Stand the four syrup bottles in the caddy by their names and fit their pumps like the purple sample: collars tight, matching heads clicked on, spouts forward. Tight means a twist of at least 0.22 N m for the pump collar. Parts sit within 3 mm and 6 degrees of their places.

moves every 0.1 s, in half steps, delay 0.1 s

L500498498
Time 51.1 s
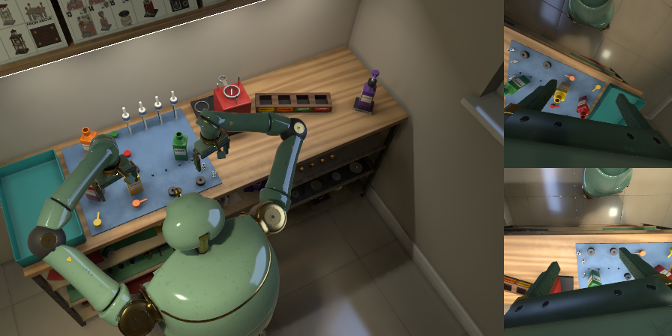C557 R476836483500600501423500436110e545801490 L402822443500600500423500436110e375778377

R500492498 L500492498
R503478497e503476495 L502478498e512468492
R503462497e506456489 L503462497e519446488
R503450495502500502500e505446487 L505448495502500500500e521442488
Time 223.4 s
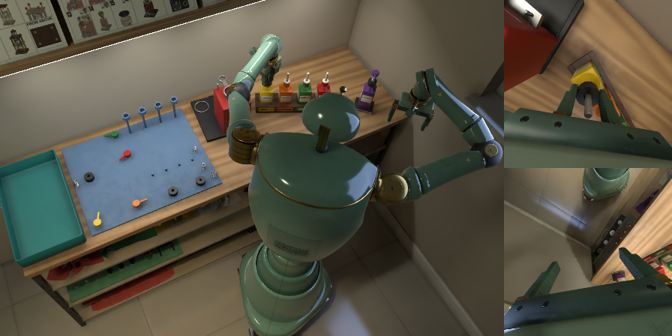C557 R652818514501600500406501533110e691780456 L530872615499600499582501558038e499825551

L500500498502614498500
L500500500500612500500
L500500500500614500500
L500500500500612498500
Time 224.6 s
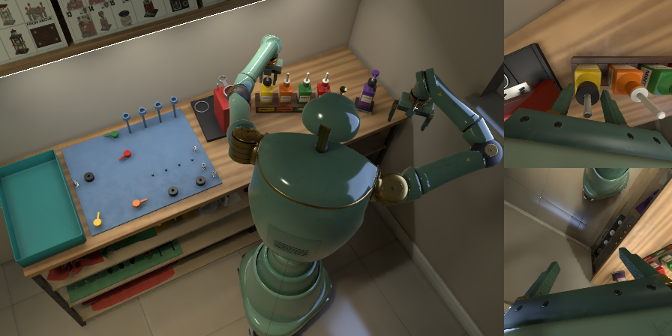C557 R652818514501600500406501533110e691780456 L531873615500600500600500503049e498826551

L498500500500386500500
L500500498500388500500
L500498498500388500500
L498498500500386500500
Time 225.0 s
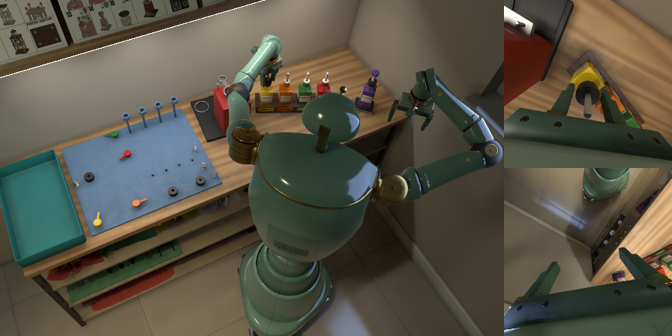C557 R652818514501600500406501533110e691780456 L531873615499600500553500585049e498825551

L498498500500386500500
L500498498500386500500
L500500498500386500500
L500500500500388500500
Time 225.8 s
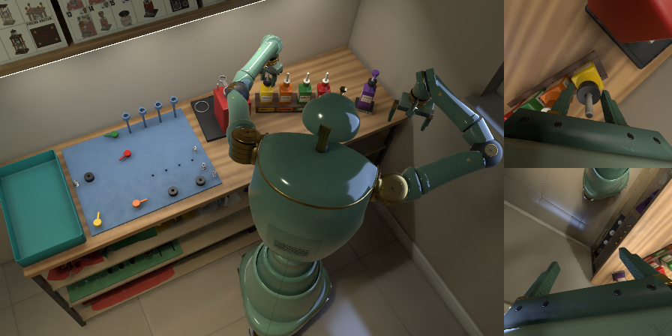C557 R652818514501600500406501533110e691780456 L531873615499600500411499546049e497823551

L500498500500388498500
L500498500500388500500
L500498498500386500500e495488503
L500498498500386500500
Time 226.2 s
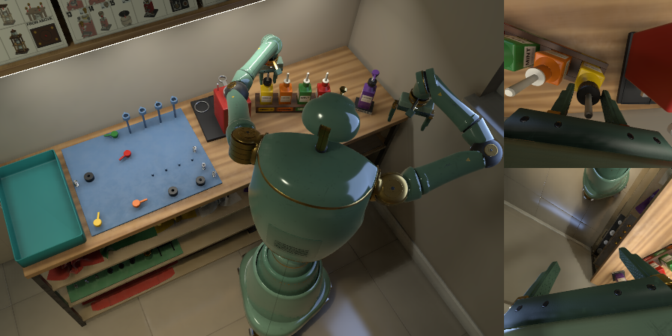C557 R652818514501600500406501533110e691780456 L531873615499600500408499462049e496822552

L500498500500386498500
L498500500500390498500
L498500498500406500500
L500498498500426500500
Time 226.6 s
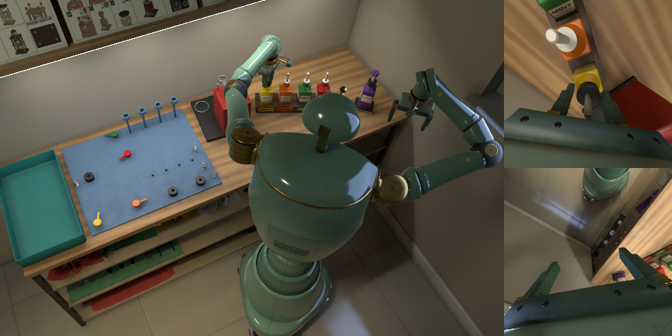C557 R652818514501600500406501533110e691780456 L530873615499600500471500404049e495821552

L500498500500456500500
hold
hold
L500500498500532500482
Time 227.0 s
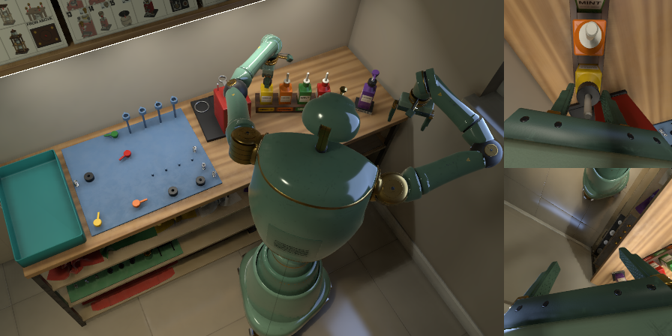C557 R652818514501600500406501533110e691780456 L530873615499600500480500402049e496820552

L500500498500566500500
L500500500500590500500
L500498500500606500500
L500498500500614500500
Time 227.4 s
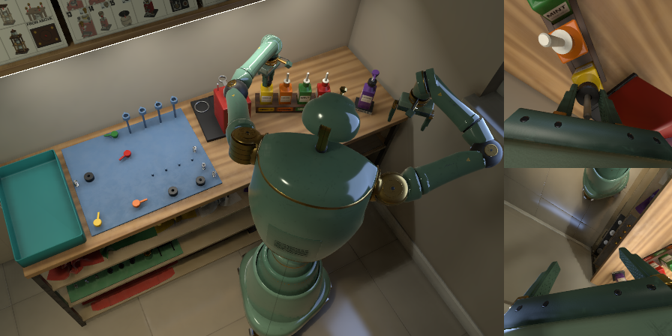C557 R652818514501600500406501533110e691780456 L531873615499600499427499432038e496821552

L500500500500614500492
L500500500500614498500
L500500500500614498500
L500500500500614500500
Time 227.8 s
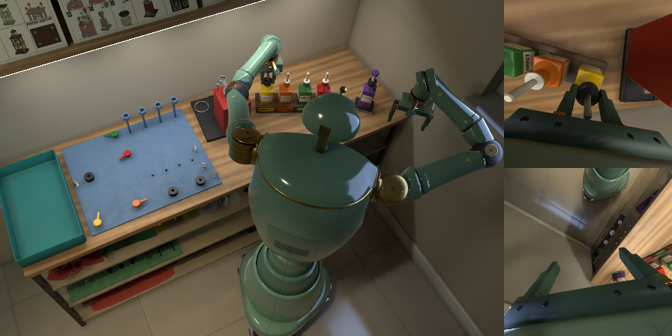C557 R652818514501600500406501533110e691780456 L530873615499600499401500513038e497823552

L500500498500614500500
L500500498500614498500
L500500500500614498500
L500500500500614500500
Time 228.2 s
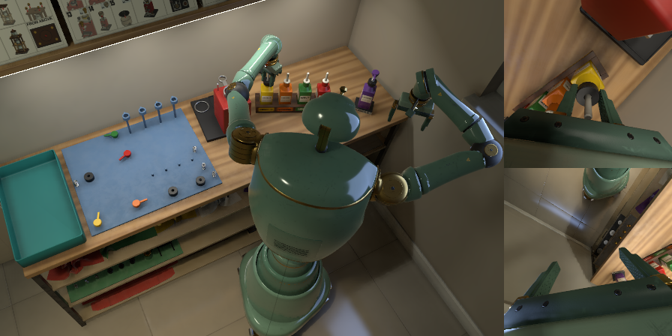C557 R652818514501600500406501533110e691780456 L530873615499600499447500585038e498824551

L502500498500614500500
L500500498500616500500
L500500500500616498500
L500498500500612498500
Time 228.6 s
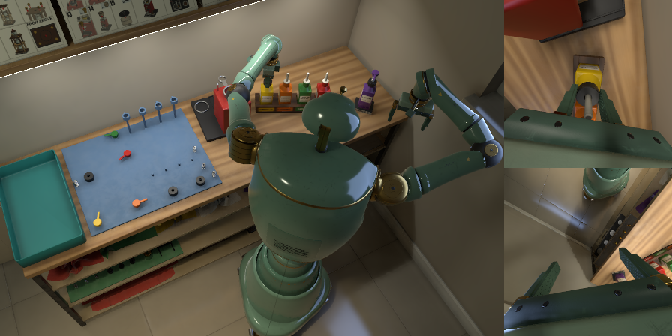C557 R652818514501600500406501533110e691780456 L530873615499600500532501595038e498825551

L500498498500614500500
L500498498500614500500
L500500498500614500500
L500500500500614500500e498498500
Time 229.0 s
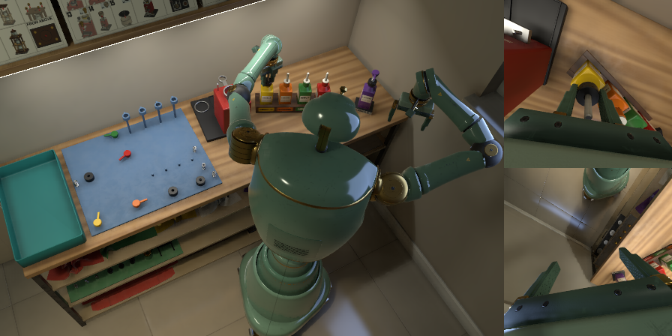C557 R652818514501600500406501533110e691780456 L531873615499600500597501525038e499826551

L500498500500614498500
L500498500500614498500
L500498498500612500500
L500500498500592500504
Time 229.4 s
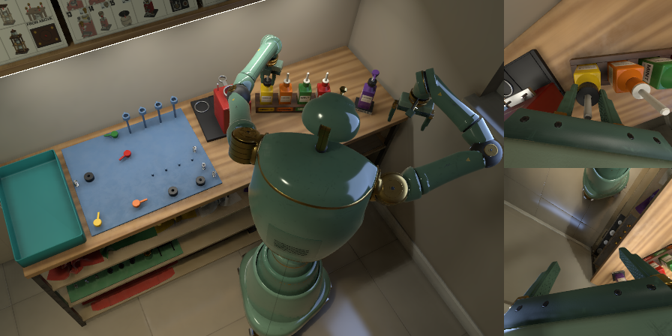C557 R652818514501600500406501533110e691780456 L530873615499600500584500445038e499826551

L500500500500568498500
L500498498500548500500
L498498498500532500500
L500498500500520500500
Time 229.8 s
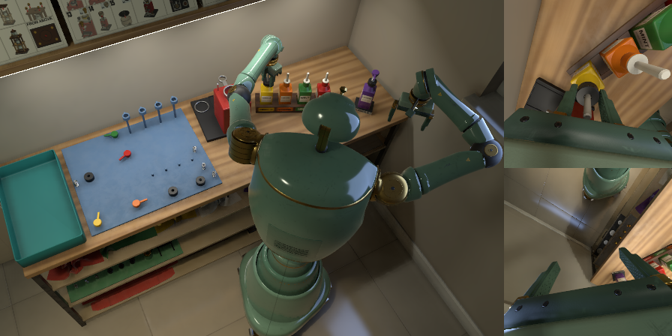C557 R652818514501600500406501533110e691780456 L530873615499600500564500423039e499827551

L500498500500510500500
L500498498500506500500
hold
L500498500500504500500
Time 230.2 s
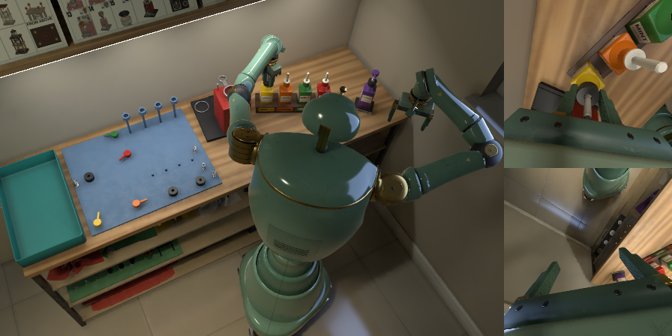C557 R652818514501600500406501533110e691780456 L531873615499600500560500420038e499827551

L500500500500506500500
L500500498500506500500
L498500498500506500500
hold
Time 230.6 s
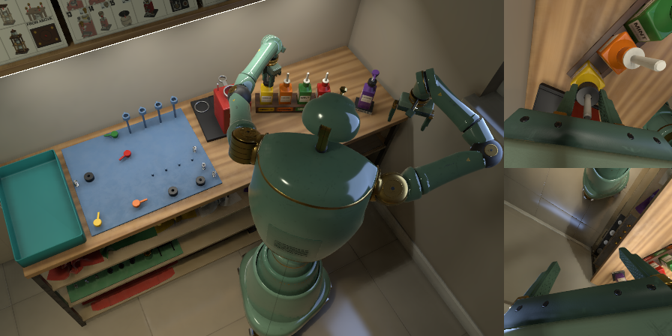C557 R652818514501600500406501533110e691780456 L530873615499600500557500418038e499827551

hold
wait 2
L500498500500508500500
L500498500500514500500
L500498500500514498500
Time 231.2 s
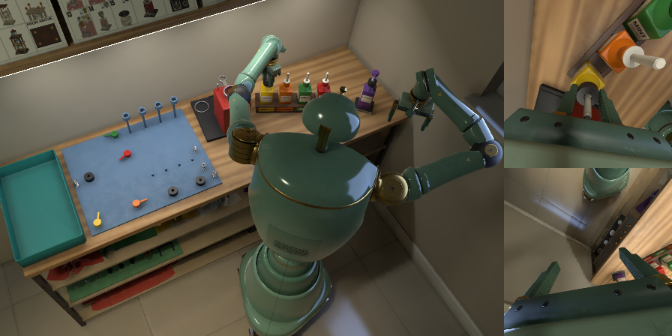C557 R652818514501600500406501533110e691780456 L531873615499600500554500416038e499827551

L500498498500510498500
L498498498500506500500
hold
hold
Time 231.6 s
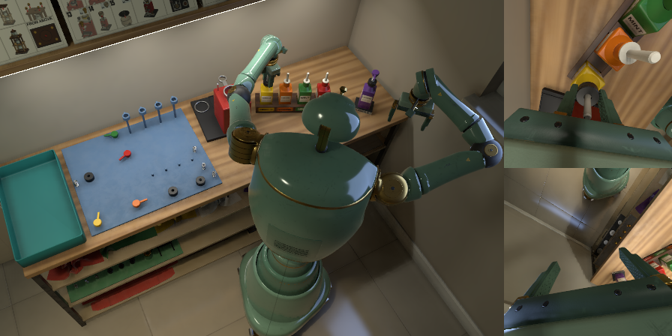C557 R652818514501600500406501533110e691780456 L531873615500600500548500412037e499827551

hold
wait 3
L498498498500506500500
L498498498500514500500
L498498500500516500500
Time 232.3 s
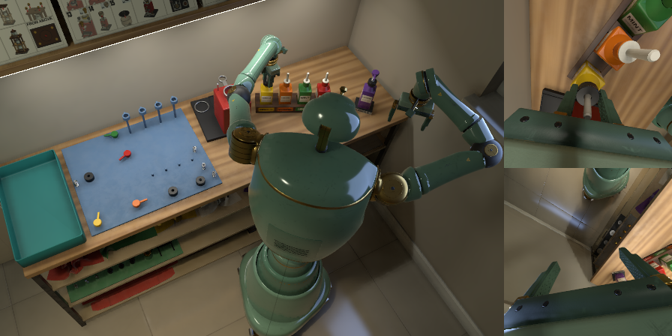C557 R652818514501600500406501533110e691780456 L530873615500600500545500411037e499827551

L500498500500512500500
hold
hold
L498498498500504500514
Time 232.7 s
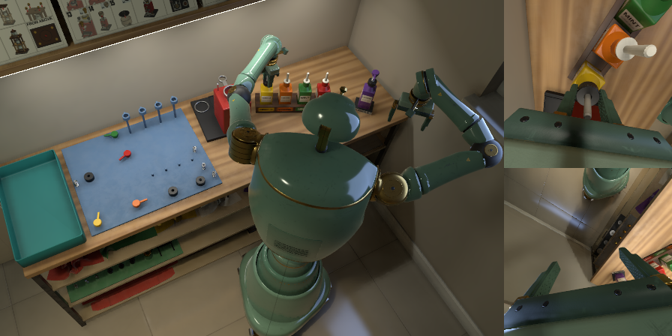C557 R652818514501600500406501533110e691780456 L530873615500600500541500409038e499827551

hold
hold
L500500500
hold
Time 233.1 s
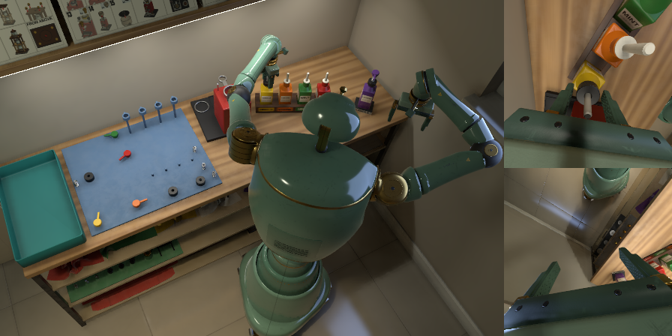C557 R652818514501600500406501533110e691780456 L530873615500600500540500408052e499827551

hold
hold
L500478498
L500456498
L498436500
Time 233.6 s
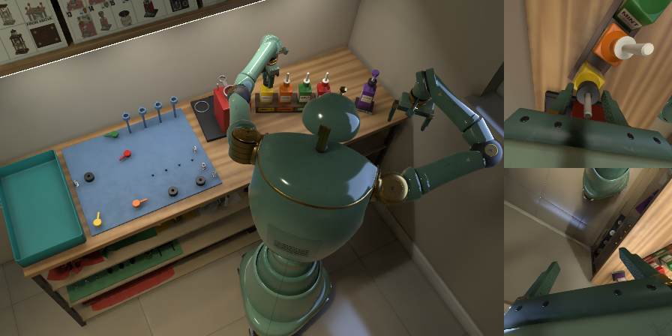C557 R652818514501600500406501533110e691780456 L530868615500600500540500408052e499825551

L497420497500498500505
L489402494500484500500
L475396484500466500500
L446412468500450500500e423446496
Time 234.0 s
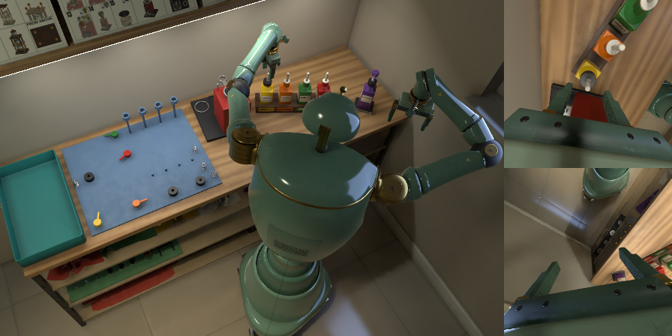C557 R652818514501600500406501533110e691780456 L529851614500600500548500412057e495816553

L416440451498440500500e384448479
L401464439498432500500
L396476434496426499503
L398480435496424499500
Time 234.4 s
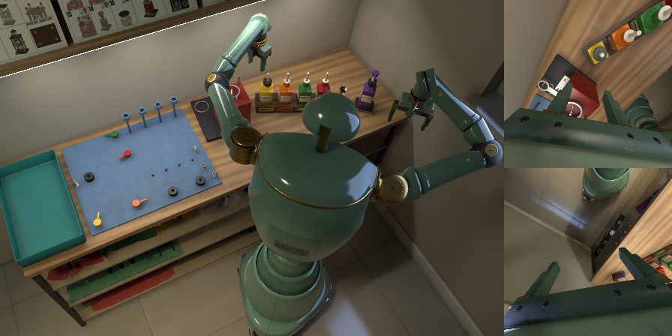C557 R652818514501600500406501533110e691780456 L511839603500600502583501444057e468807545

L397484437498420500500
L396490434498416500500
L394496434496416499500
L393504436496416499500
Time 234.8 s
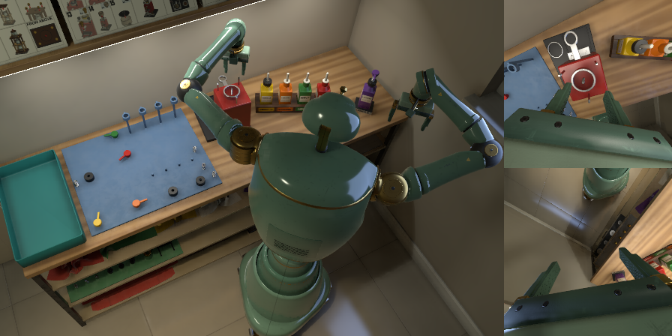C557 R652818514501600500406501533110e691780456 L488836589500600501600500502060e447802529

L397512437498416500500
L395518436498416500500
L395522436498418500500
L395526436498424500500
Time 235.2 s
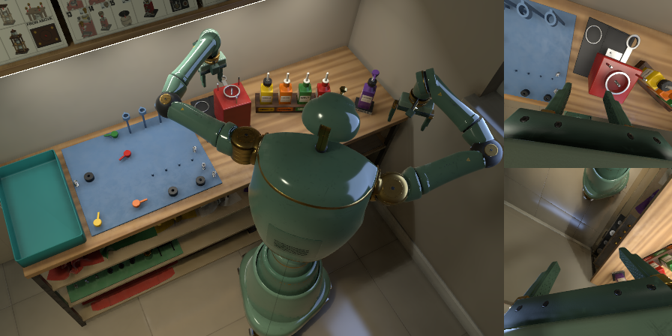C557 R652818514501600500406501533110e691780456 L465839575500600501579500561060e434801509

L399530437498430500500
L403532440500436502500
L411534446500444502500e482502424
L439542462498458500500
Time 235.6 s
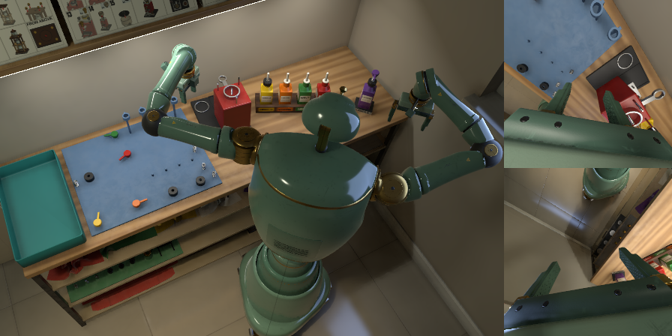C557 R652818514501600500406501533110e691780456 L443845562499600500538500593060e428801490

L467548481500472500500
L488532491500486502500
hold
hold
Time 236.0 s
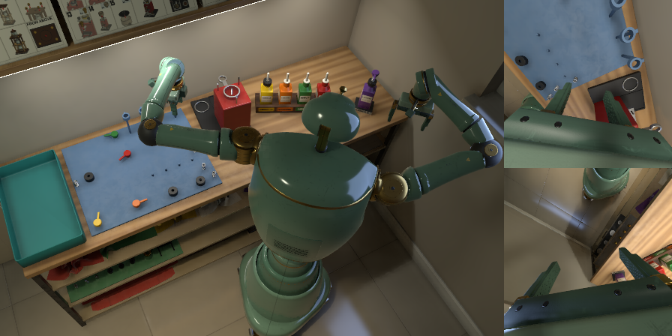C557 R652818514501600500406501533110e691780456 L437853558499600500520500598060e427801486

L500498500
hold
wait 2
L502500500
hold
